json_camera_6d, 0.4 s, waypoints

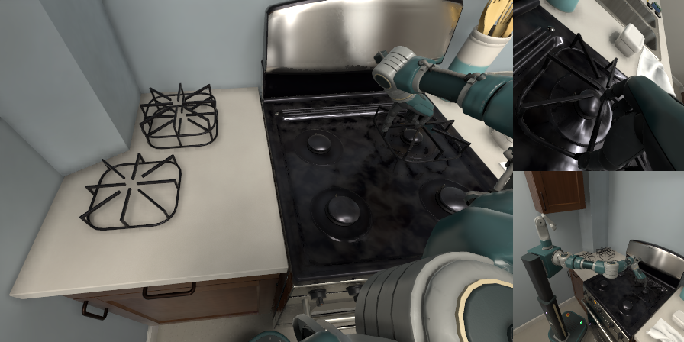R 422 -132 723, 4 61 79, 99 -10 2, 56, tips 12 0 124, 14 97 126, 6 45 63, -10 43 56, -22 42 51. Base. Head -31 52. Camera 555, 0 -61 -79
{"arm": {"position": [0.422, -0.132, 0.723], "rotation": [-0.093, -0.787, 0.610, 0.995, -0.100, 0.022], "gripper": 0.056, "thumb": [0.012, 0.000, 0.124], "index": [0.014, 0.097, 0.126], "middle": [0.006, 0.045, 0.063], "ring": [-0.010, 0.043, 0.056], "little": [-0.022, 0.042, 0.051]}, "base": [0.000, 0.000, 0.000], "head": [-0.537, 0.908]}

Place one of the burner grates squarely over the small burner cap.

{"arm": {"position": [0.421, -0.126, 0.732], "rotation": [-0.076, -0.787, 0.612, 0.996, -0.092, 0.005], "gripper": 0.041, "thumb": [0.018, 0.050, 0.116], "index": [0.018, 0.050, 0.122], "middle": [0.006, 0.045, 0.063], "ring": [-0.011, 0.042, 0.056], "little": [-0.021, 0.041, 0.051]}, "base": [0.000, 0.000, 0.000], "head": [-0.536, 0.908]}
